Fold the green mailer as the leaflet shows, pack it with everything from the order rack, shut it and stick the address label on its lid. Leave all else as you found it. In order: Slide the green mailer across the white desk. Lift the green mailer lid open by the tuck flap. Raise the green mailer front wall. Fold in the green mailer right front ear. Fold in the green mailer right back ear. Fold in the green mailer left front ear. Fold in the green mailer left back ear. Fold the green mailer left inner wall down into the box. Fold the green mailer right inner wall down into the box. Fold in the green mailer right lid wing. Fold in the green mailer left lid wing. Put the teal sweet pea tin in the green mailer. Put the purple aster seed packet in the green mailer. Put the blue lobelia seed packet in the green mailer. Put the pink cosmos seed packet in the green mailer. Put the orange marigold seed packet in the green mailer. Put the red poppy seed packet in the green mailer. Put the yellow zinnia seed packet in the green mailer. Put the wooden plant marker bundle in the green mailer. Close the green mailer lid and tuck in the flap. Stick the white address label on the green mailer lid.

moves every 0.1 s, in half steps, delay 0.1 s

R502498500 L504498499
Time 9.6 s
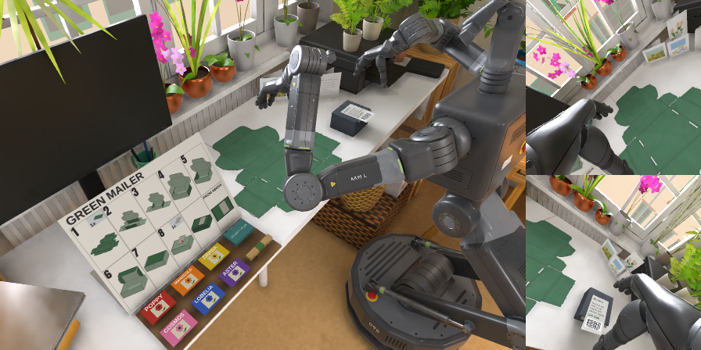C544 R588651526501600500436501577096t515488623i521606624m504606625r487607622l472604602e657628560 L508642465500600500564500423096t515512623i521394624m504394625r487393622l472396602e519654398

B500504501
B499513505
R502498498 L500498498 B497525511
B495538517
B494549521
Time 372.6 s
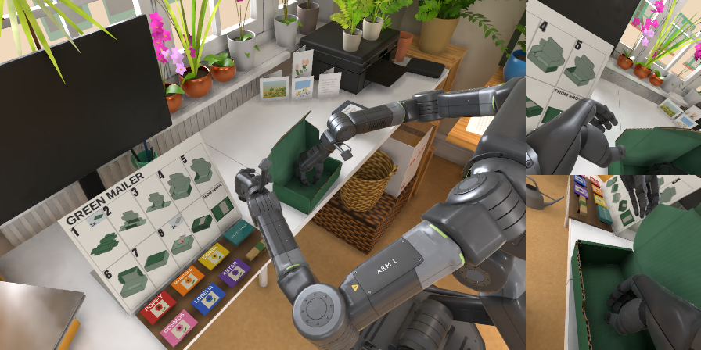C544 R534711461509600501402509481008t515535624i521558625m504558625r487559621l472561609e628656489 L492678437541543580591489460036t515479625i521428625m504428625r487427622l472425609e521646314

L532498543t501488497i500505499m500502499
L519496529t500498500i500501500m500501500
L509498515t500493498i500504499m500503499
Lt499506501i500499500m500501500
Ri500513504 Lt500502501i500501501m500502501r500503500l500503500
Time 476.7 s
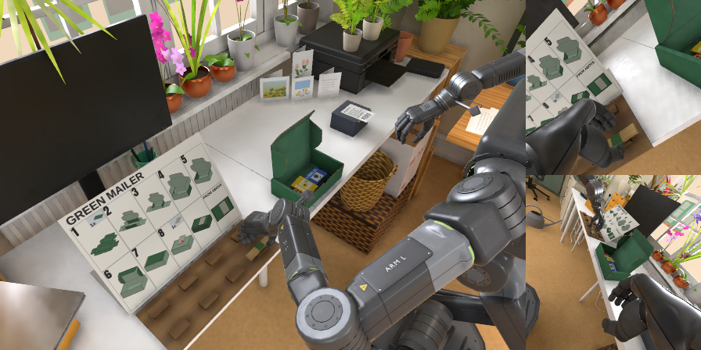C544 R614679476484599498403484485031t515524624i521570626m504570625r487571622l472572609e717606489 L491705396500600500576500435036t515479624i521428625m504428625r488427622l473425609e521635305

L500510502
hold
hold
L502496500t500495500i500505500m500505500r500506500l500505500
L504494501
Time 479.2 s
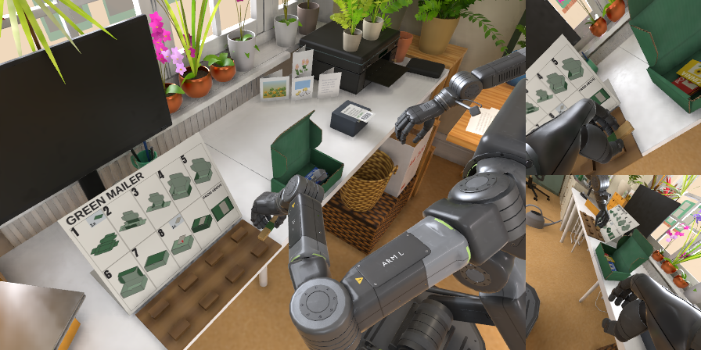C544 R614679476484599498403484485031t515524624i521570626m504570625r487571622l472572609e717605489 L501691404500600501576500435013t516469624i521440626m504442625r487444622l473445609e518633310

L579488574
L577492574e485538594
L576496581
L573498585500502500500
L571502586
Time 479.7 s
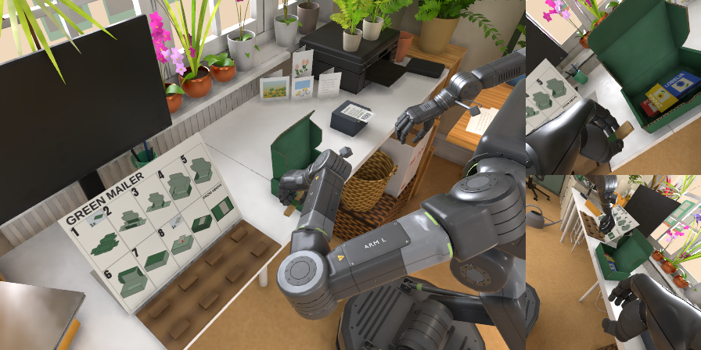C544 R614680476484599498403484485031t515524624i521570626m504570625r487571622l472572609e717606489 L521688424500600501575500434013t516469624i521440626m504442625r487444622l473445609e514645335

L567506584r501504498
L565506587e519524612
L555508590
L542512596r500502499
L522522596
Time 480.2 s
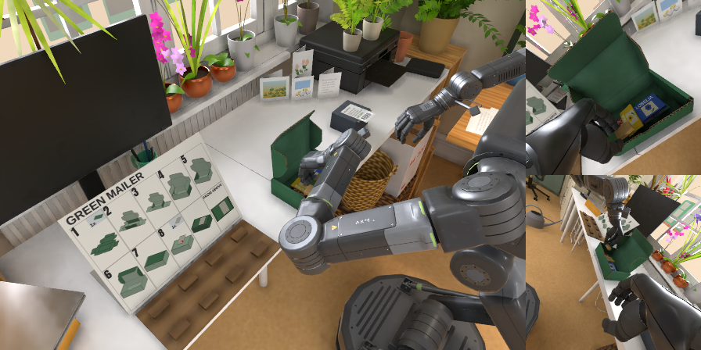C544 R615679476484599498403484485031t515524624i521570626m504570625r487571622l472572609e717605489 L535689443500600500574500433013t516469624i521440626m504442625r488445621l473445609e517650356

L498532587
L483542568
L481550542
L485550519e511510508
L491544506
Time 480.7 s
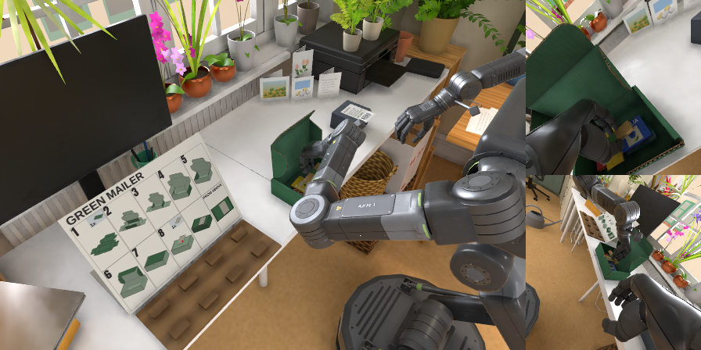C544 R615680477484599497403484485031t515524624i521570626m504570625r487571622l472572609e717606489 L536697462500600500574500433013t516469624i521440626m504442625r487444621l473445609e524654372

L496530499
L500516498
hold
L500500498
hold
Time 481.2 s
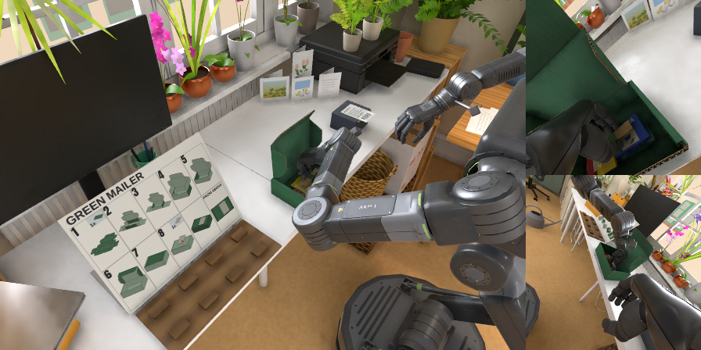C544 R615680476484599497403483485031t515524624i521570626m504570625r487571622l472572609e717606489 L535704463500600500574500433013t516469624i521440626m504442625r488444621l473445609e525655372

Lt499489497i499508498m500501500
Lt500496499i500503499r500501500
Lt500501500i500499500m500499500r500499500l500499500
Lt500501500m500499500r500498500l500498500
Lt500501500i500498500m500498500r500498500l500497500
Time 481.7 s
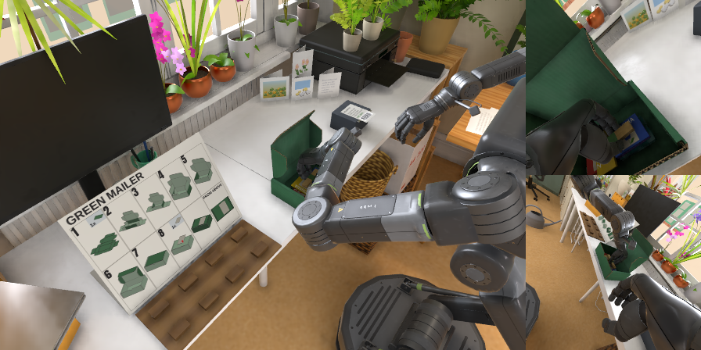C544 R615680476484599497403484485031t515524624i521570626m504570625r487571622l472572609e717606489 L535704463500600500574500433016t516471624i521439626m504441625r487444621l473444609e525655372

Lt500502500i500498500m500497500r500497500l500497500
Lt500503500i500497500m500497500l500497500
Lt500502500i500497500m500497500r500497500l500497500
Lt500499500m500497500r500494500l500492500
Li500499499
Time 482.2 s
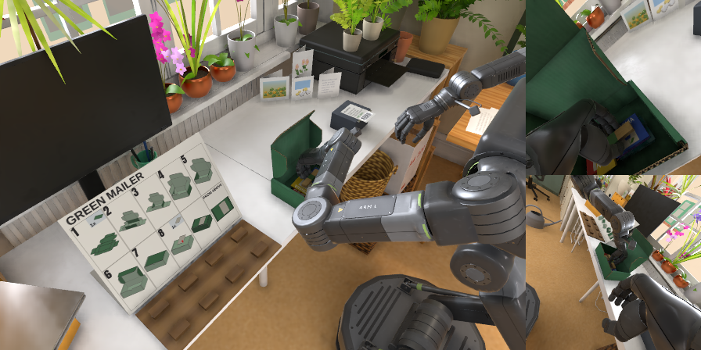C544 R614680476484599497403484485031t515524624i521570626m504570625r487571622l472572609e717606489 L535704463500600501574500433023t516474624i521436626m504437625r487440621l473439609e525656372

Lt499500500i500498499m500497500r500495500l500493500
L500494498t499503500i500496500m500495500r500495500l500494500
L500490498t499502500i500498500m500497500r500497500l500497500
L500476498t500503500i500497500m500497500r500496500l500497500
R496498499t500499500 L503462493l500498500
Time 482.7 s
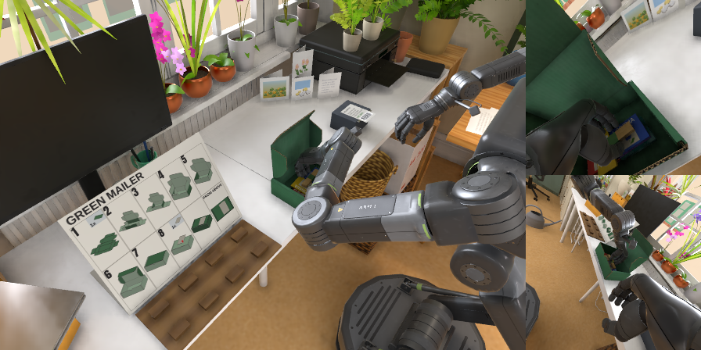C544 R614680476484599497403484485031t515524624i521570626m504570625r487571622l472572609e717606489 L535703463500600501574500433028t515474624i521433625m504432625r487432621l473430609e525655372

R481494505500506502500 L508446476
R464488514501512506500i500501500m500501500r500501500l500501500 L512442451
R441484522501518508500 L506448424498506500500
R425480527500522510500t500498500i500502500m501502500r500502500l500502500 L495460408498514500500e462478419
R409474527500528512500 L475476401498522498500
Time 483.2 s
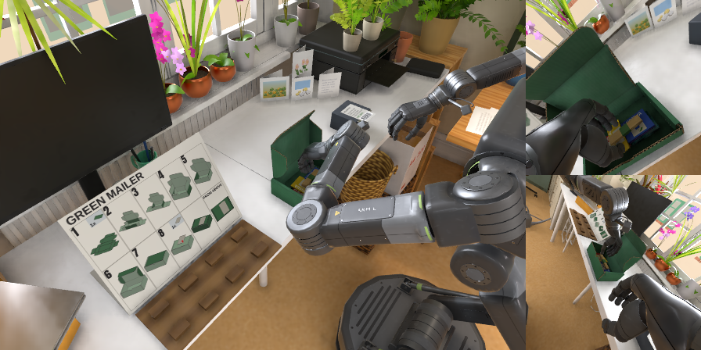C544 R607678480480598499402480492033t515523624i521571626m504571625r487571622l472573609e715610491 L537691453500600501573501432031t515476624i521430625m504431625r487429621l473428609e521652367

R403468526500530514500r500502500l500502500 L460484405500526498500
R398464519503532516500m500501500 L450492421500530498500
R398460511503532518500t500498500i500501500 L447496438500536500500
R399452501505534519500 L445498448500540500500
R403448492507532519500i500502500m500501500r500501500l500501500 L442498455500540500500e490452416
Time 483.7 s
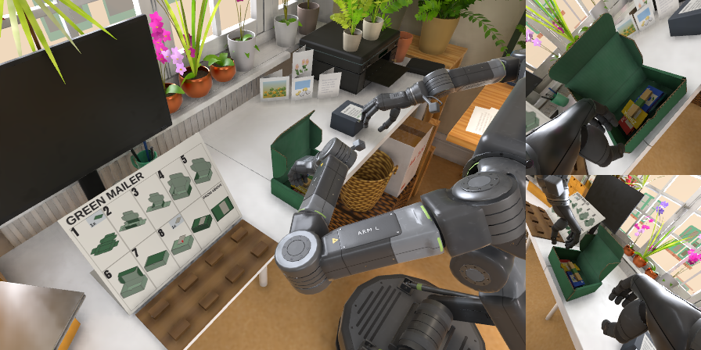C544 R581669485468594507408467519037t514520624i521573626m504573626r487574622l472575609e695633501 L526689433500600500551500414031t515476624i521430625m504431625r487429621l473428609e514644337

R406444483507530519500 L443500461500538498500
R407444477507530519500t501499500m500502500r500501500l500502500 L446500468500538498500
R408446469507530519500 L448502478500540498500
R407450463509528519500t500499500i500501500r500501500e343562483 L444500491500540500500
R406458457509528517500t500499500 L438502506500540500500
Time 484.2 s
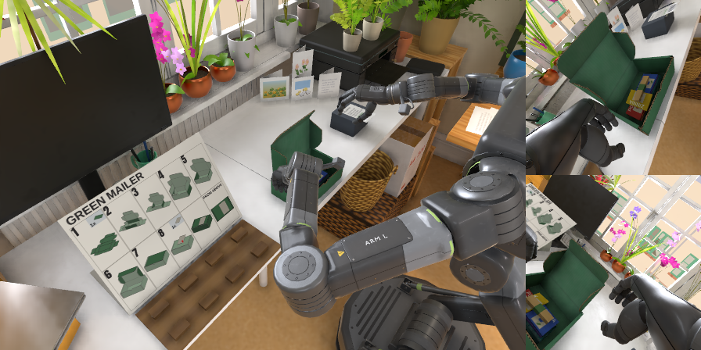C544 R560657481458588520419453536040t515519624i521574626m504575626r487575622l472577609e670648501 L514689427501600500524499403031t515476624i521430625m504431625r487429621l473428609e513636326

R405464455509526515500 L432502517500540500500
R406470449508524513500 L434502531500540500500
R406474447508520511500e361510444 L442504540502540498500
R410480444508518509500 L450506543499536496500
R418482445508516509500 L456506542501532494500
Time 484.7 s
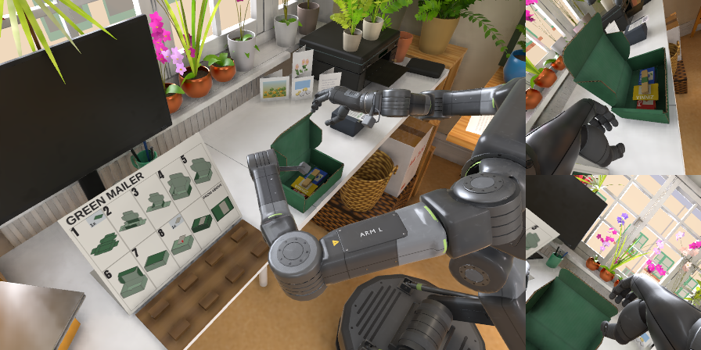C544 R535649469454582535434442548041t515519624i521575626m504575626r487575622l472577609e628656489 L497691434503600499490499401031t515476624i521430625m504431625r487429621l473428609e510635336

R431488449505514507500 L465504536499528496500
R444492459503512506500e431490451 L476504528499522496500
R458494468503508504500 L487500518500514500500
R469494475503506504500
R483498483
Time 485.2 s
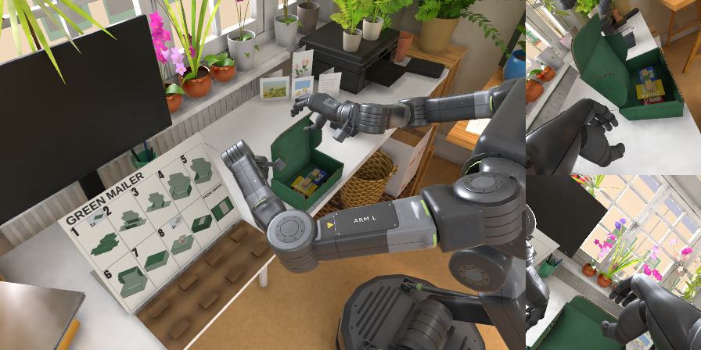C544 R522647460454579541441438552041t515519624i521575626m504575626r487575622l472577609e614655479 L492692440506600498474500403031t515476624i521430625m504431625r487429621l473428609e511637347

hold
hold
hold
hold
hold
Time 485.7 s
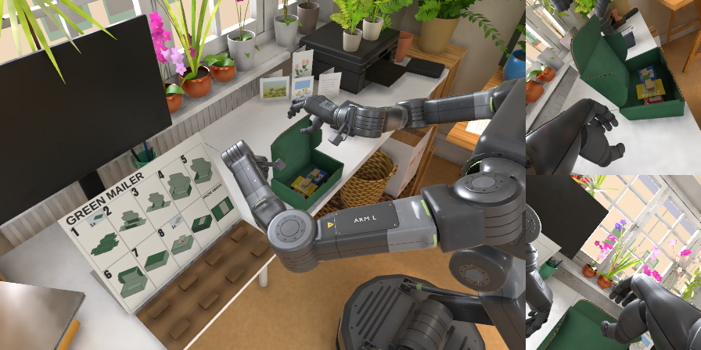C544 R520647459454578542442438552041t515519624i521575626m504575626r487575622l472577609e611655476 L492692440505600498474500403031t515476624i521430625m504431625r487429621l473428609e511637348

R504498501 L504496499
R506498501 L506496499
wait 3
R502496500 L502496500
hold
R502494500e490506502 L502494500e493502497
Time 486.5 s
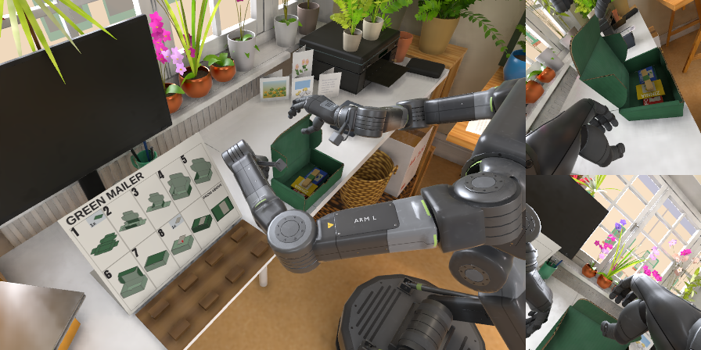C544 R521647459454578542442438552041t515519624i521575626m504575626r487575622l472577609e611655477 L492692440505600498474500403031t515476624i521430625m504431625r487429621l473428609e511637347

Re485514505 Le489510496
Re479520506 L502496500e487518494
Re477522506 Le487524494
R504494499e474526504 Le485526494
Re472528505 Le485530494
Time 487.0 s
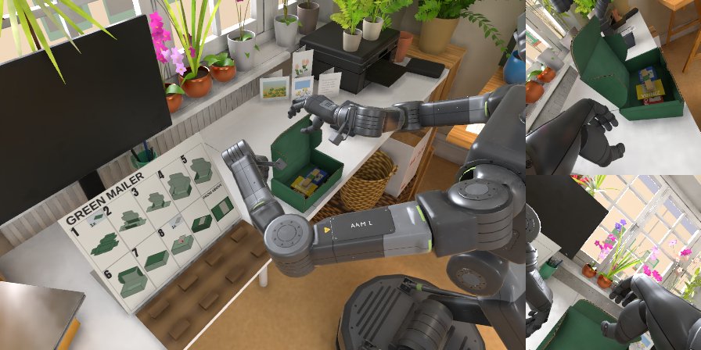C544 R520647459454578542442438552041t515519624i521575626m504575626r487575622l472577609e608658477 L492692440505600498474500403031t515476624i521430625m504431625r487429621l473428609e509640346

Re470526505 Le485528494
R502498500e472524505 L502496500e485528496
Re474522502 L502498500e488526498
Re480518501 L502498500e490520500
R504500499 L504500499
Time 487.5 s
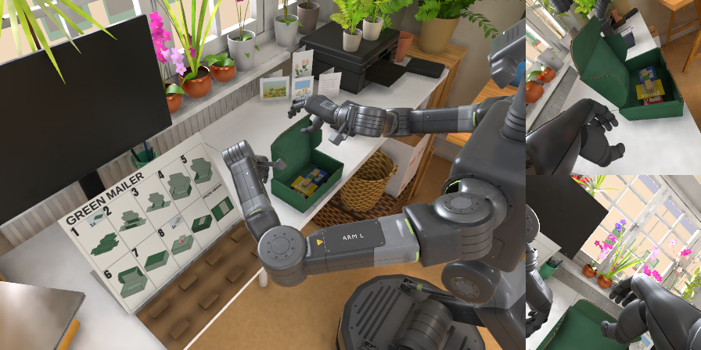C544 R520647459454578542442438552041t515519624i521575626m504575626r487575622l472577609e601665479 L492692440505600498474500403031t515476624i521430625m504431625r487429621l473428609e505647345

R504498499
hold
hold
L502500502
hold
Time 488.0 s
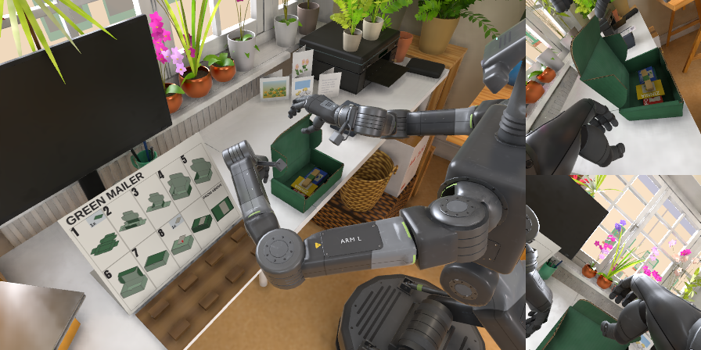C544 R521647459454578542442438552041t515519624i521575626m504575626r487575622l472577609e600666479 L492692440505600498474500403031t515476624i521430625m504431625r487429621l473428609e505648345

hold
R499504504i500499500m500499500 L497502517500506498500
R495510509t500501500i500498500r500499500l500499500 L489508534499512496500
R492516513 L485514555499520494500
R490516514498500500500t500502500i500498500m500498500r500498500l500498500 L490516564499524492500t500501500i500498500m500498500r500499500l500498500
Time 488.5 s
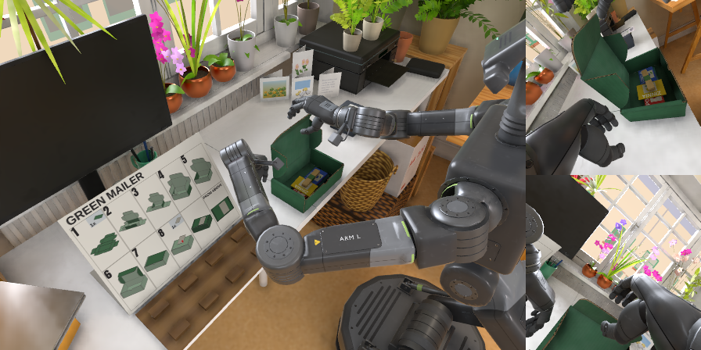C544 R520648459454578542442438552040t515519624i521574626m504574626r487575622l472577609e601666479 L491693443506600498471500404031t515476624i521430625m504431625r487429621l473428609e505648349

R492514511 L509516567500526490500
R493514509498502498500t500503500i500498500m500497500r500497500l500497500 L529516564502526488500t500502500i500498500m500498500r500498500l500498500
R495514507t500504499i500496499m500499499 L543518562504522487500t500503500i500498500m500498500r500498500l500498500
R495512505500500500500t501510498i500493498m500497499r500497500l501497500 L549516561506518485500t500503500i500498500m500498500r500498500l500498500
R493512507t500499500i500499500m499500500 L550518557507516483500t500503500i500497500m500497500r500497500l500497500
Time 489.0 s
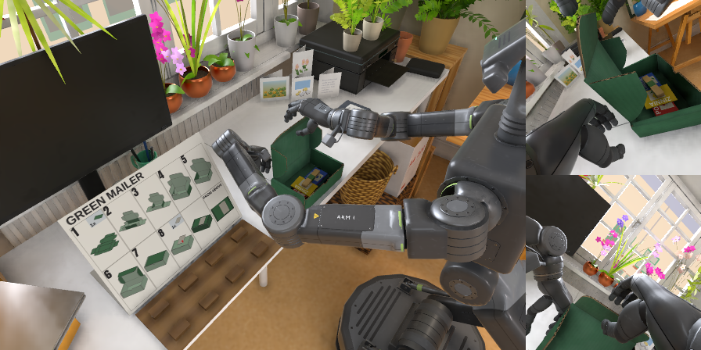C544 R517653462455579541442439554032t515523624i521570625m504571625r487572622l472574609e602668479 L495698460516599497451505413036t515479624i521428625m504428625r487427621l473425609e510651375

R493512507t500505499i500497500m500498500r500497500l500497500 L551516552511516482500
R495512509t499498501i500501501 L549518540513514482500t500503500i500497500m500497500r500497500l500497500
R495510507t500502500i500499500m500499500r500495500l500495500 L547516527513510482500
R497506507t501510498i500495499m500497499r500495500l500495500 L541514515512508484500t500503500i500498500m500497500r500497500l500497500e510522513
Rt500502500i500496500m500496500 L534508509510506488500r500498500
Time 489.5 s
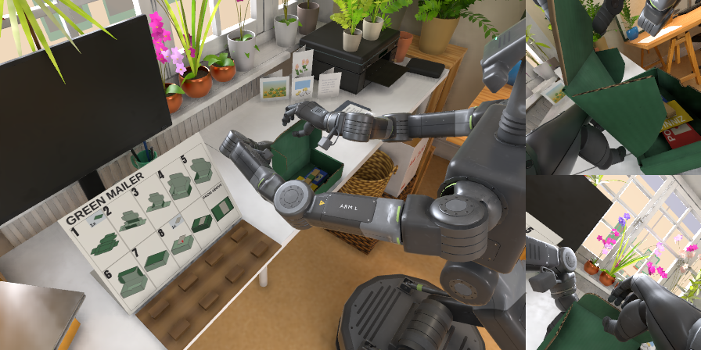C544 R516656464455579541442439553027t515526624i521567625m504569625r487567622l472570609e603670479 L506702470530595502444519419043t515482624i521424625m504424625r487423621l473421609e516655386

Rt499501501i500497500r500495500l500495500 L521504503i500499500l500499500
Rt499499502i500497501m500497501r500495500l500495500
Rt500502501i500496501m500496501r500495500l500495500
Rt500504500i500495500m500496500r500495500l500494500 L504498499
Rt500505500i500493500m500495500r500495500l500495500
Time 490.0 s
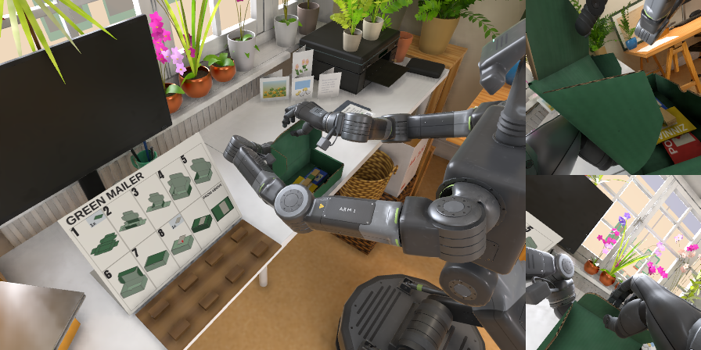C544 R515656464455579541442439553016t515531625i521561626m504563626r487559622l472561609e603670479 L510703471535594506443526422047t515484624i521423625m504422625r487422621l473420609e516657385

Rt500505500i500493500m500495500r500495500l500494500
Rt500505500i500494500m500495500r500494500l500495500
Rt500505500i500495499m500495500r500496500
Rt500501500m500495500
Rm500495500r501500499
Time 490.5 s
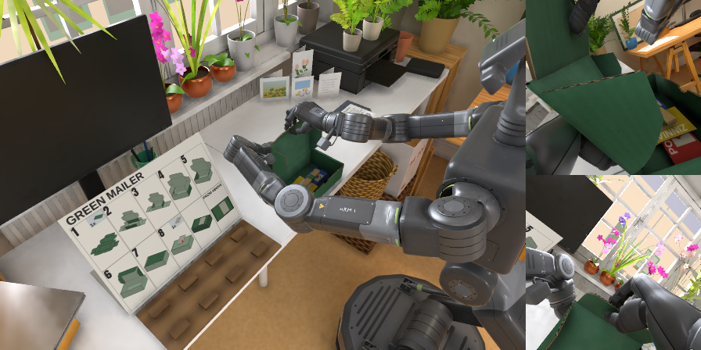C544 R515656464455579541442439553002t515536625i521552626m504556626r487552622l472553609e603670479 L510703471535594506443526422047t515484624i521423625m504422625r487422621l473420609e516658385

Rt500509497i499496499m500499499r501498499l501496500
Rt502520493i499491497m500498498r501497499
R506498497500500502500t503529488i499486494m500496497r500497499l501498499e503496504
R511500492503500504500t503530487i499485493m500495497r500496498l501497499
R518504487508500509500i498484492m500495497 L502498498
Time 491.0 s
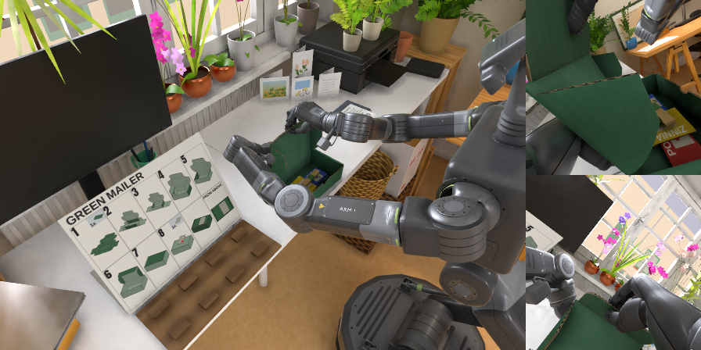C544 R515656464454579542442438553000t516539624i523551626m504552624r488551622l472551609e604670480 L510703471535594506443526422047t515484624i521423625m504422625r487422621l473420609e516657385

R521510482512500512500l500498499
R525514480513500516500m501496498l500498499 L504498497
R527518477515500518500t504528487i501483493 L506498497
R528522475517500519500 L507498495
R528526475517500519500 L507498493
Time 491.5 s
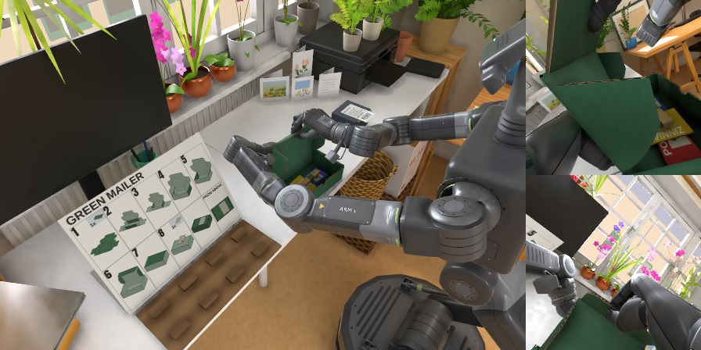C544 R520659460446568549449427546000t514539624i518552626m504552624r487551621l472549609e608675480 L510703471535594506443526422047t514484624i521423625m504422625r487422621l473420609e516658384

R527528477517500519500 L507498493
R525530480517500519500e523518502 L509498492t502501500
R523530482517500519500 L509498492
R521532482515500518500
R516530487512502512500i501482492r501498499 L505498495t504501500
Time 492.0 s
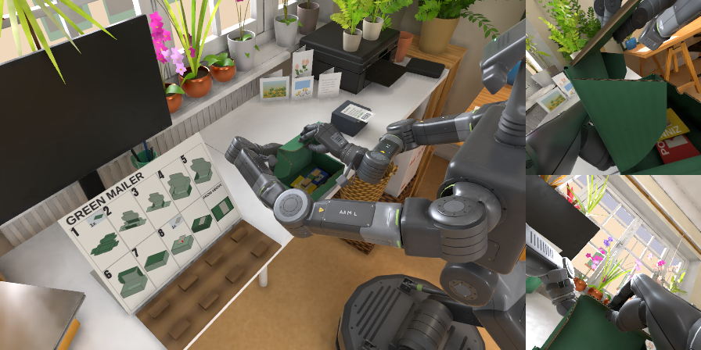C544 R525663455435550558463413533000t514539624i518552626m505552624r487551621l473548609e613680481 L512703469535594506443526422047t513484624i521423625m504422625r487422621l473420609e515659382

R509522494507502507500
hold
Ri498483492m500494498 Lt506502501
hold
R498510500t502522491i498487494m500495498r500498499 Lt507502501
R502514498497504496500t501507498i500495499m500498500r500499500
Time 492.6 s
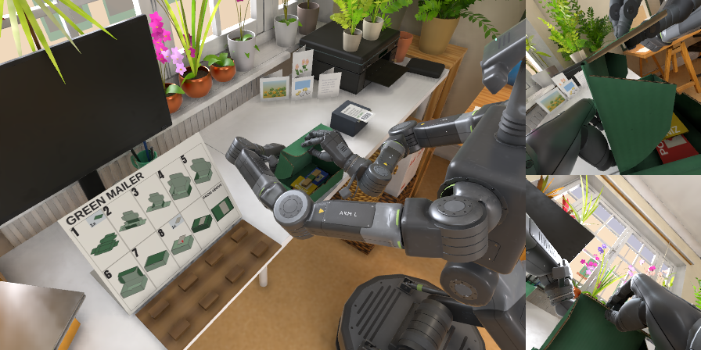C544 R527665453433542561469409529000t516539625i521553626m504553624r488552621l473548609e614681480 L512703469535594506443526422047t512484624i521423625m504422625r487422621l473420609e515659382

R507518495497506496500t500499500i501500500m500501500r500501500l500501500 Lt508502500
R511524490497506496500t500499500i501501500r500501500l500502500
R511524490t500502499i501498499m500498499r500499499l499500500
R512526488495502495500t500503499i501500500m500499499r500499500l500501500e510522484 Lt506501500
R514528486t501503499i500503500m500500499r500501500l500502500e519532479
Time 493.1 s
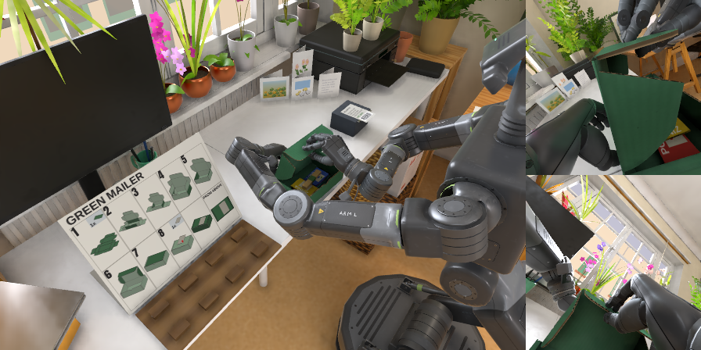C544 R529668452435543563469410530007t515533626i522555627m504556625r487553622l472549609e614684477 L512703469535594506443526422048t515485624i521423625m504422625r487422621l473420609e515659381

R517532483495500493500t501499499i500508499m500506499r500508500l500509500
R519536481495500493500t500505498m500501499r500505499l500507500 Lt506500500
R521536480495500493500t500500498i499510495m500505499r500508499l500508500e522532476
R521536480495500495500t499501498m500501499r500503500l500507501e529540469 Lt504500500
R519534483495500495500t499494499i499508499m500505499r500507500l499509501
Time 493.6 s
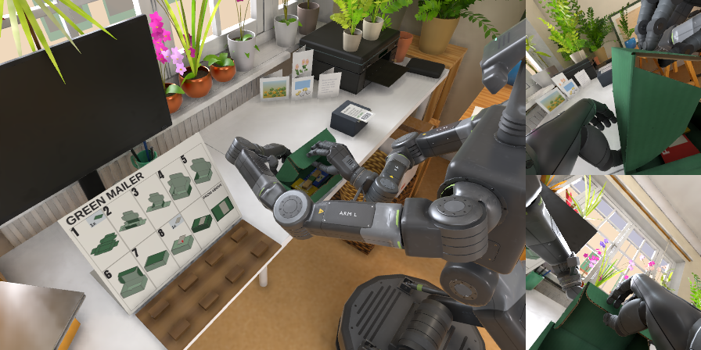C544 R534675447437547561466412533019t516533624i522566624m504567625r487562621l472559609e619692472 L512703469535594506443526422048t517485624i521423625m504422625r487422621l473420609e515659381

R518530485495500495500t499489500i499506501m500509499r500510501l500511501 Lt503500500
R514526488t500490501i500503502m500508499l500510500
R513522490i500500501m500504499r500505500l501508500
R507516495m500501500 Lt502499501
Ri500494500m500497501
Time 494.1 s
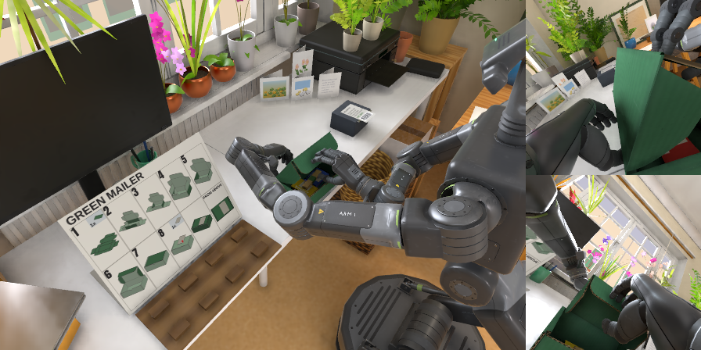C544 R537681444438550560464413535040t515522624i521577626m504578624r487572622l472574610e623695469 L512703469535594506443526422048t517485624i521423625m504422625r487422621l473420609e515659381

Ri500493500m500495501
Ri500492500m500495501 Lt501499500
Ri500493499m500496500
Rm500497500
Ri500495499m500497500 Lt501499499
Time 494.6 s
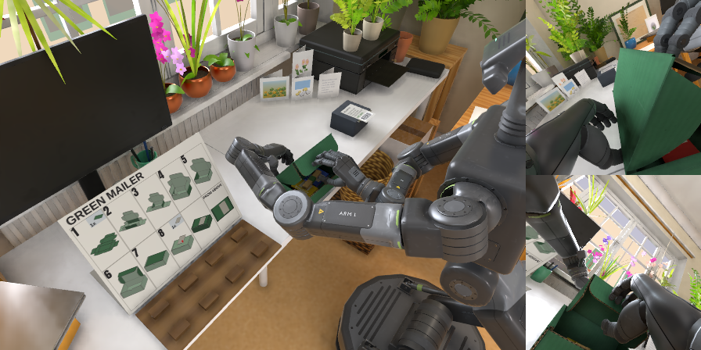C544 R537682444438550560464413535036t515521624i521572626m504573625r487572621l472575610e623695469 L512703469535594506443526422047t516484625i521423625m504422625r487422621l473420609e515659381

L500496502t500498499r500502500l500502500
Ri500498499 L495488507t499494499i500503500m500501500
L492474511t500488498i500506499m500503499r500506500l500505500
L493452509t501480496i500511498m501506499l500505500
Ri500503501 L502432500500502500500t501482496i500510498m501506499r500505500l500505500
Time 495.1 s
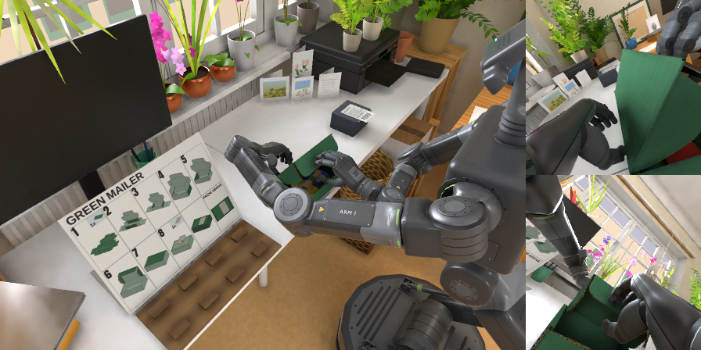C544 R537682444438550560464413535034t515521624i521568624m504572626r487572621l472575610e623695469 L511700470535594506443526422035t516476623i521427625m504424625r487426621l473424609e515656384

Ri500504501 L515416479499506506500t499504502i500501501m500503501r500503500l500503500
Rm500497499 L532410462498508512500t498505504i500502502m500505501r500507500l500507500
L553406455499506518500t499500503i500508501m500510501r500512500l500512500e461470425
L568416458501502520500t500493501i500511500m500512500r500511500l500511500
L560450468503498518500t500496500i500506500m500507500r500505500l500505500
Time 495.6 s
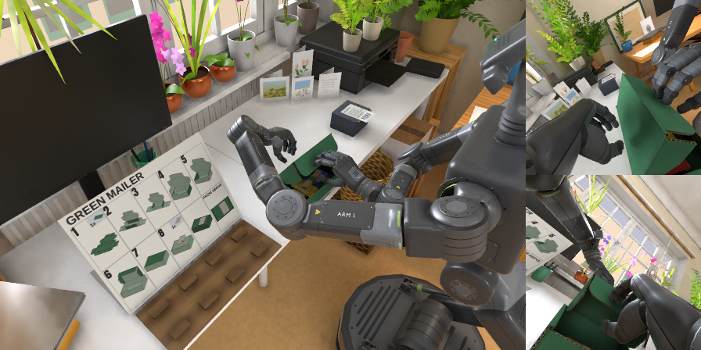C544 R537682444438550560464413535035t515521624i521572625m504572625r487572621l472575610e623696469 L517681464527596504438520424017t515468625i521438625m504435626r487438622l472436609e508650371

L539482477504498512500t500497500i500503500m500505500r500503500l500503500
R503502504500498498500 L522504484503498506500t500494498i500503499m500502499l500501500
R505506503 L516508485502500502500t501486495i500508497m500503498
R508512499500498500500m499501501 L518512485502500502500t500501500i500501500m500501500
R509518494m500502501 L518514485502500502500t499505502
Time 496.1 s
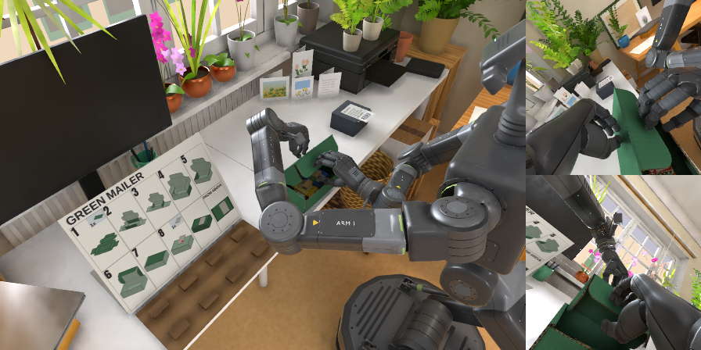C544 R538683444438551560463414535033t515521624i521570625m504569625r487572621l472575610e624696469 L524677459519598507438518424000t516457622i521444624m504442624r487442622l472440609e506650363

R511522492m500503501 L518514485502500502500i500498501
R511526492i500503501 L518516485502502502500
R509528494 L517518483503502504500
R507528495m500503500e520514487 L517518483t501502500i501498501
R506524497i500504500 L516518487500500502500
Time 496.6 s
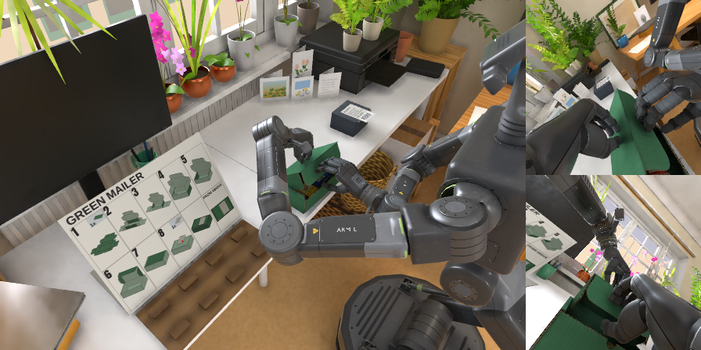C544 R540688442437550559463414534034t515521624i521570625m504571625r487572621l472575610e626698468 L527680456517598510438518424005t514462624i521443625m504442625r487442622l472440609e506652359

R506520499e522516484 L514516489500500502500t502502500
Ri500505501
Ri500505501m500501501 Lt503502501i500499500
R501498504i500506501
hold
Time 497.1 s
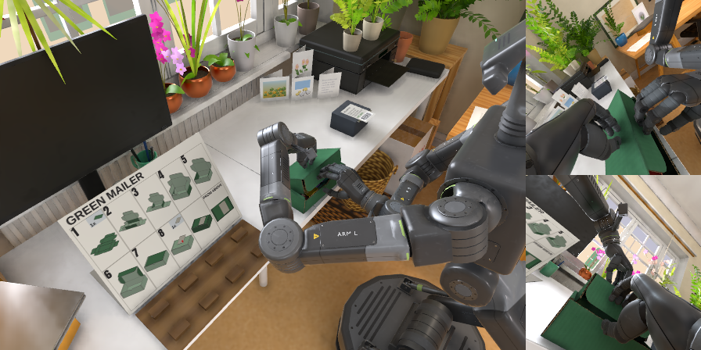C544 R541692441437550559463414534034t515521624i521570625m504572625r487572621l472575610e630701465 L528683454515598511438518424006t514463624i521442626m504442625r487442622l472440609e506654357

Ri500506501 Lt504502501
R501502504 L506506497500500500500t504503501i500501500
R501508504500500500500i500506501 L509512494500500502500
R503516504500498500500 L511518492t505503501
R502522502 L513522492501500504500
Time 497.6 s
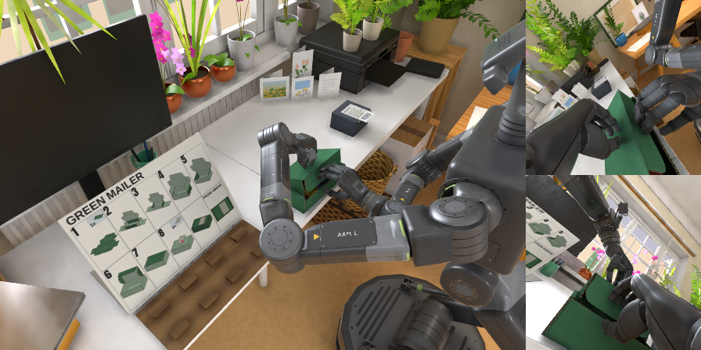C544 R541693440437550559463414534035t515521624i521571625m504572625r487572621l472575610e631701465 L529683454514598512438518424006t513463624i521442626m504442625r487442622l472440609e506654356

R504524501 L511522492503498504500
R504524501 L511522492t506503501
R508518497i501507501 L511518494502500502500
R511510492 L509516494t506503502
R520498487 L509516494500500502500t506503502
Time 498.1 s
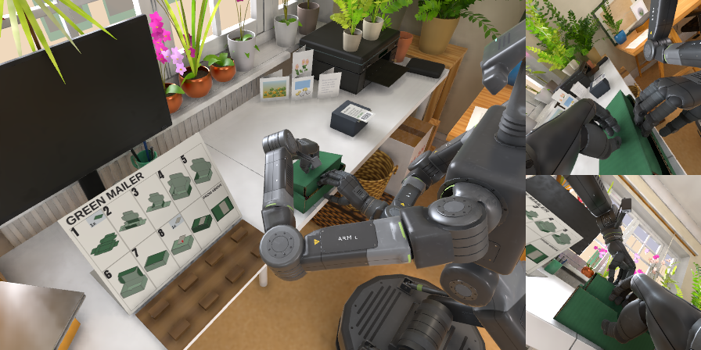C544 R542699440437550559463414534035t515521624i521572625m504572625r487572621l472575610e633702464 L530687453512598514438518424007t514464624i521443626m504442625r487442622l472440609e507656353

R528490483m500499500 L507518495500500502500e500502490
R538486484i500501500m500499500 L507516495503500504500t504503500
R547484490i499496499e535514490 L506514497t502502500
R540486497i499495499 L506512497502500502500t500502500
R524490500
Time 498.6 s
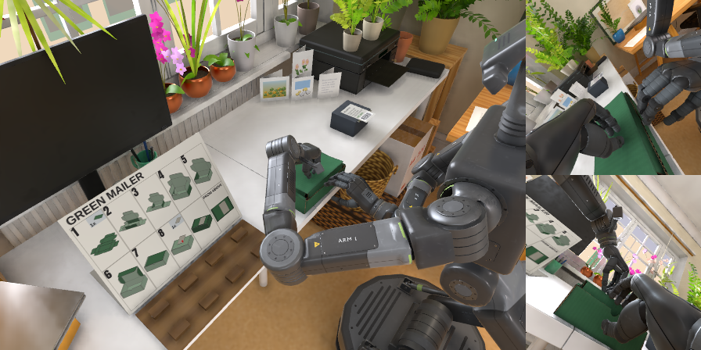C544 R549697437437550559463414534037t515521624i521576626m504572626r487572621l472575610e636704463 L531691451510598515437518424008t519465625i521443626m504442625r487442622l472440609e507656351

Ri500498500 Lt499501500
Lt499501500
Lt498500500
L502500500
L502502500t497500500
L502506500t497500499
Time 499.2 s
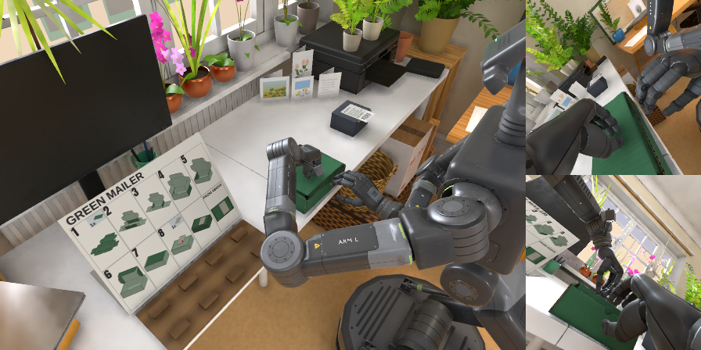C544 R552696436437550559463414534035t515521624i521572625m504572626r487572621l472575610e639705463 L532692451510598515438518424007t517464625i521443626m504442625r487442622l472440609e507657351

L504510499
L504512499
L504510499t498501500
L502508500
L502508500
